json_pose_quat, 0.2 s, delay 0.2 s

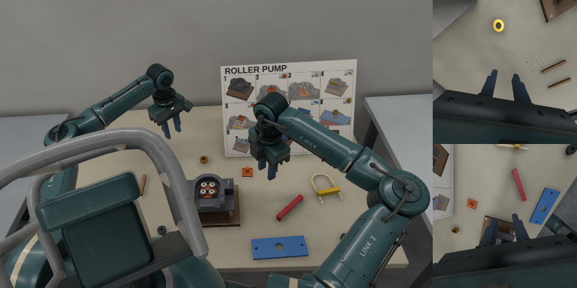R 456 -120 148, 0 1 -100, -69 -72 -1, 32. L 586 208 111, 0 0 -100, -87 49 0, 32. Base. Camera -113 -195 814, 67 25 -70, 27 -96 -7
{"right": {"position": [0.456, -0.120, 0.148], "rotation": [0.005, -0.928, 0.374, 0.000], "gripper": 0.032}, "left": {"position": [0.586, 0.208, 0.111], "rotation": [0.001, 0.507, -0.862, 0.001], "gripper": 0.032}, "base": [0.000, 0.000, 0.000]}

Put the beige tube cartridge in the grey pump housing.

{"right": {"position": [0.497, -0.221, 0.122], "rotation": [0.004, -0.889, 0.458, -0.003]}}
